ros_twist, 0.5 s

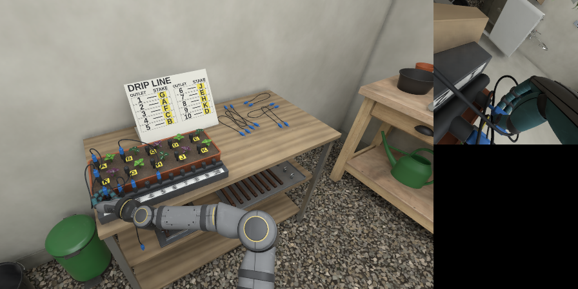R 632 204 938, 99 4 -14, -3 100 1, 8, tips 13 29 104, 18 49 105, 4 50 105. Base. Camera 31 66 1544, 71 -32 -63, -40 -91 0

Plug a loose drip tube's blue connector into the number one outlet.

twist: {linear: {x: -0.001, y: -0.001, z: -0.005}, angular: {x: 0.00, y: 0.00, z: 0.00}}
gripper: {position: 0.000}
thumb: {thumb_x: 0.000, thumb_y: 0.000, thumb_z: 0.000}
index: {index_x: 0.000, index_y: 0.000, index_z: 0.000}
middle: {middle_x: 0.000, middle_y: 0.000, middle_z: 0.000}
cmd_vel: {linear: {x: 0.000, y: 0.000}, angular: {z: 0.000}}
